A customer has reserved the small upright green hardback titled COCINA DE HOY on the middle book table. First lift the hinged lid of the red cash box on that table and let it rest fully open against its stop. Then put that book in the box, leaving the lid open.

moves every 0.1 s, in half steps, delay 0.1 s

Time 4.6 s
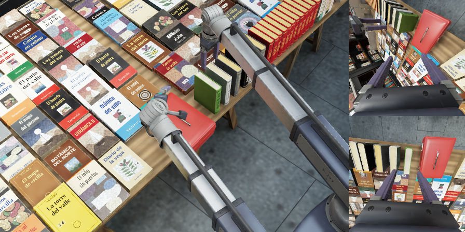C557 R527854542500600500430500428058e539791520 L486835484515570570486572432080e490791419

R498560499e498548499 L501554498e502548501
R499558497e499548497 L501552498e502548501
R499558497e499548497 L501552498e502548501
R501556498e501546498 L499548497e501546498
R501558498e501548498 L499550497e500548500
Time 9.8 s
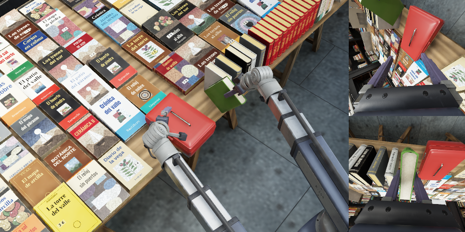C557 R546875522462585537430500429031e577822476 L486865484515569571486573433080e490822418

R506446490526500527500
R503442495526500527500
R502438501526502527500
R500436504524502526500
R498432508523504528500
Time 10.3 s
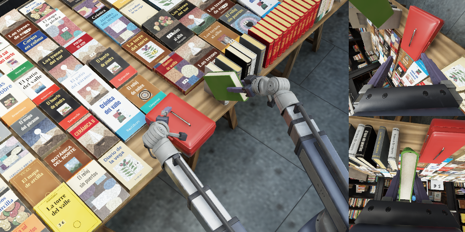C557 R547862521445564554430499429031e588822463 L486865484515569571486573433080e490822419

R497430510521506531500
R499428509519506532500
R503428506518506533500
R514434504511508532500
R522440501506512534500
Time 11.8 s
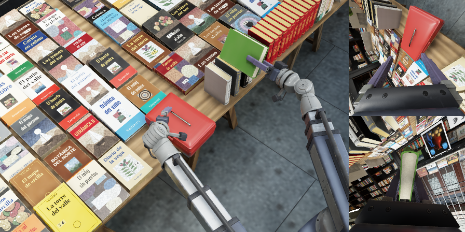C557 R565832531439516577432440459031e606822458 L486865484515569571486573433080e490822418

R536480521487512534500
R535480520487512534500
R536482518488512532500
R537482519488512532500
R539480520490512533500
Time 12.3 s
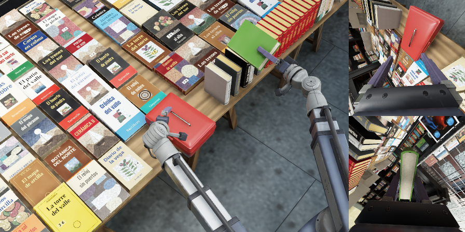C557 R574830537443512581446420474031e610822460 L486865484515569571486573433080e490822418

R541480522490512533500
R539480520490512533500
R536480521491512534500
R536480521491512534500
R537482519492512533500
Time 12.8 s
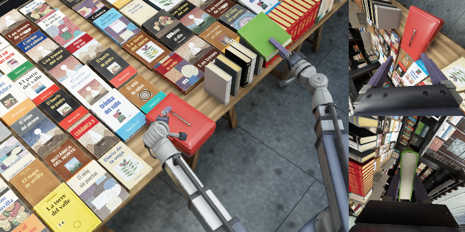C557 R583826542450506586469406488031e615822463 L486865484515569571486573433080e490822418

R543482518492512533500
R544482516492510533500
R538484515493508531500
R528486512498508524500
R518488508500506516500
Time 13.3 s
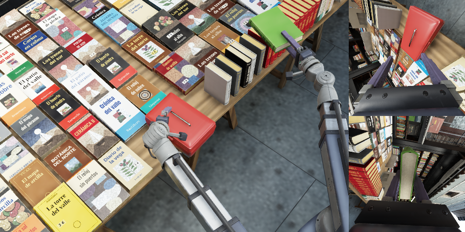C557 R594823547457502590494400499031e619822466 L486865484515569571486573433080e490822418

R510490503501504510500
R504492500
R501494498502500504500
hold
hold
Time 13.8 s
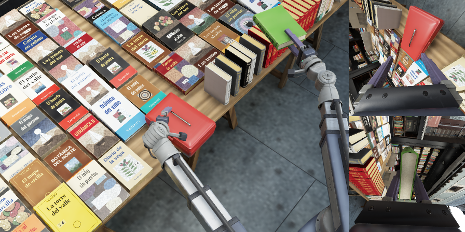C557 R596823549459501591500400501031e620822466 L486865484515569571486573433080e490822418

hold
R498496496 L501500498
R498504496e498514499 L501510498e501514498
R499518497e500526500 L499522497e501526498
R499532497e500538500 L498536499e500538500
R499542497e500546500 L498546499e501546503
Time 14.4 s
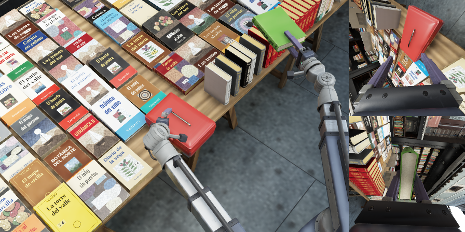C557 R596826548459501591500400501031e620824466 L486868484515568571486573433080e490824418

R498552499e500548500 L499556497e501548505
R498554499e499548502 L499558497e501548505
R499548497e500546500 L499554497e501546503
R499546497e500546500 L499552497e502546501
R499544497e500548500 L499550497e501548498
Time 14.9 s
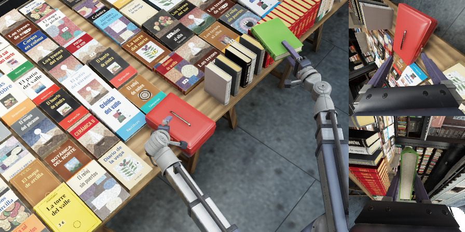C557 R596840548459502591499400502031e620837466 L486882484515570570486572432080e490837419

R499544497e500546500 L498550499e502546501
R499546497e500548500 L498552499e502548501
R499546497e500546500 L499552497e502546501
R501544498e500548500 L501550498e503548499
R499544497e500548500 L501552498e502548501
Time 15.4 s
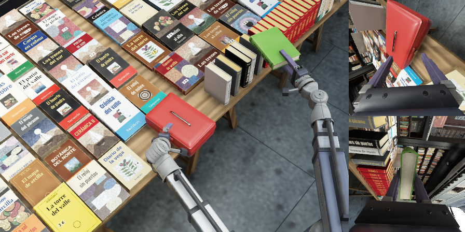C557 R596852548459503591499400503031e620849466 L486894484515570570486571432080e490849419

R499546497e500548500 L499552497e502548501
R498540499e500546500 L499546497e499546497
R498528499e500544500 L498534499e500544493
R499514497e500528500 L498518499e500528496
L499504497
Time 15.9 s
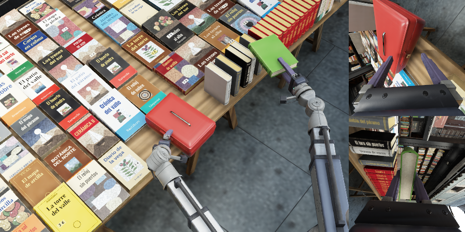C557 R596863549459501591500400501031e620861466 L486905485515569571486573433080e490861419

hold
hold
hold
L499498502
L500498504500498500497
L501498510
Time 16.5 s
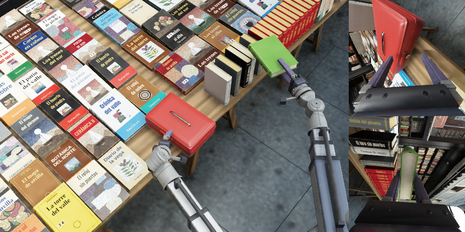C557 R596863548459501591500400501031e620863466 L486906485515569571486573433080e490863418

L501498514499498502494
L499500518499498502500
L500500521499496502500
L500500523499496502500
L501500526501496503495
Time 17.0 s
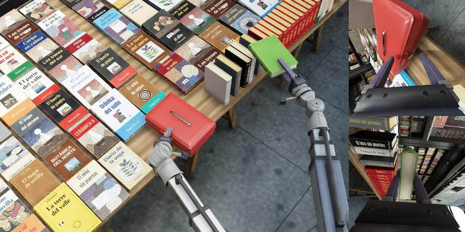C557 R596864548459501591500400501031e620863466 L486906489513569571487572432074e491863422

L499500525501498503500
L500500523499498502500
L498498520499496502500
L497498517499496502497
L497498512
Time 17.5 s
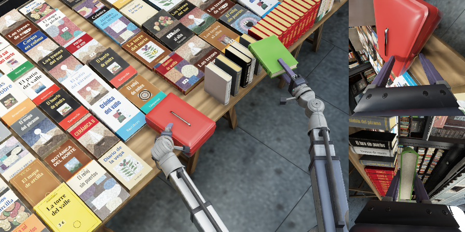C557 R596864548459500591500400501031e620863466 L486907495509570571488572431066e492863428

L499498509
hold
hold
hold
hold
hold
L501496498
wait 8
L499494497502500501500
L499492497502502504500
